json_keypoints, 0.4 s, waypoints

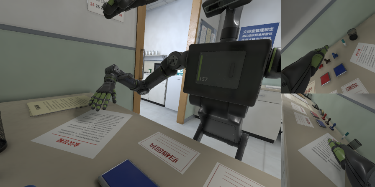R 411 -334 838, 12 18 -98, 73 65 21, 29, tips 56 104 75, 26 143 98, 4 153 102, -18 145 97, -40 123 85. L 491 -33 1111, 0 0 -100, -100 0 0, 28, tips 56 -104 75, 26 -141 101, 5 -153 102, -17 -145 98, -40 -122 87. Camera 700 153 1055, -69 -69 -23, -71 70 6
{"right": {"points": [397.3, -356.0, 955.2, 393.3, -350.2, 832.9, 429.4, -318.2, 843.1], "thumb": [55.8, 103.6, 74.6], "index": [26.3, 142.8, 98.1], "middle": [4.1, 153.0, 102.2], "ring": [-17.6, 144.8, 97.1], "little": [-40.0, 122.7, 85.3]}, "left": {"points": [491.5, -33.4, 1230.9, 467.1, -33.2, 1111.0, 515.2, -33.2, 1110.9], "thumb": [55.9, -103.6, 74.7], "index": [26.4, -140.5, 100.7], "middle": [4.7, -152.9, 102.2], "ring": [-17.5, -144.6, 97.5], "little": [-39.6, -121.8, 86.8]}}

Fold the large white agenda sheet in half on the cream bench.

{"right": {"points": [397.4, -356.3, 914.9, 393.1, -350.7, 792.6, 429.5, -318.5, 802.8], "thumb": [55.9, 103.6, 74.6], "index": [26.3, 143.9, 97.3], "middle": [4.0, 153.2, 102.1], "ring": [-17.4, 144.5, 97.2], "little": [-40.0, 121.9, 85.8]}, "left": {"points": [491.5, -33.2, 1230.8, 467.2, -33.2, 1110.9, 515.4, -33.2, 1110.8], "thumb": [55.8, -103.7, 74.7], "index": [27.1, -143.5, 96.9], "middle": [4.8, -153.0, 102.0], "ring": [-17.4, -145.3, 97.2], "little": [-39.9, -123.4, 84.5]}}
